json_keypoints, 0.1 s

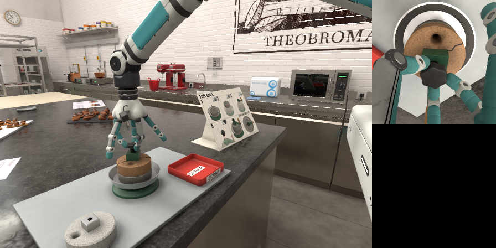R 718 -2 162, 0 -1 -100, 96 -28 0, 31, tips 0 -23 146, 89 -29 145, 13 20 147, -14 19 146, -99 -32 140. Camera 229 457 411, 51 -82 -27, -85 -53 -1
{"arm": {"points": [718.1, -0.5, 282.2, 693.7, 4.9, 162.1, 742.5, -9.5, 162.3], "thumb": [0.0, -23.0, 146.3], "index": [88.9, -29.1, 145.0], "middle": [13.2, 19.6, 146.8], "ring": [-14.3, 18.9, 146.4], "little": [-99.4, -32.0, 140.4]}}

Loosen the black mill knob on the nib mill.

{"arm": {"points": [717.9, -0.5, 282.2, 700.3, 1.2, 162.2, 735.5, -5.9, 162.3], "thumb": [0.0, -14.2, 141.9], "index": [88.6, -29.0, 145.1], "middle": [8.2, 11.7, 142.3], "ring": [-9.1, 12.7, 143.0], "little": [-99.3, -31.9, 140.9]}}
